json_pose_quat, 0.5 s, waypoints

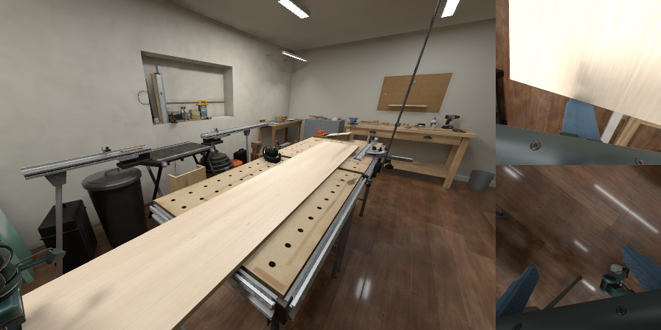R 281 -441 189, 20 -19 -96, -92 -36 -12, 110. L 259 535 7, 1 18 -98, -46 -87 -16, 0. Base. Head 11 20. Camera 117 20 458, 92 18 -34, 19 -98 0
{"right": {"position": [0.281, -0.441, 0.189], "rotation": [0.022, 0.813, -0.564, 0.140], "gripper": 0.110}, "left": {"position": [0.259, 0.535, 0.007], "rotation": [0.087, -0.968, 0.236, 0.015], "gripper": 0.000}, "base": [0.000, 0.000, 0.000], "head": [0.194, 0.355]}

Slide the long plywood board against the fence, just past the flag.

{"right": {"position": [0.283, -0.442, 0.187], "rotation": [0.023, 0.813, -0.565, 0.138]}, "left": {"position": [0.278, 0.521, 0.009], "rotation": [0.089, -0.966, 0.243, 0.002]}}
